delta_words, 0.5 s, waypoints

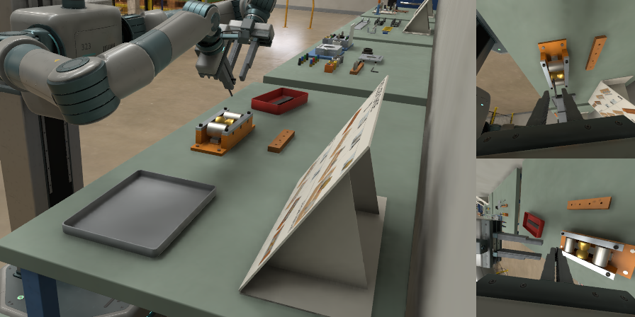R -7 316 1252, 27 71 66, -27 71 -65, 4. L 8 306 1312, -26 71 -66, 93 0 -37, 32. Base. Camera 467, 2 39 92, 100 -5 0

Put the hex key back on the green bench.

R right 0 close 4 L left 12 down 33 near 26 ccw 1 tipleft 1 B500500500
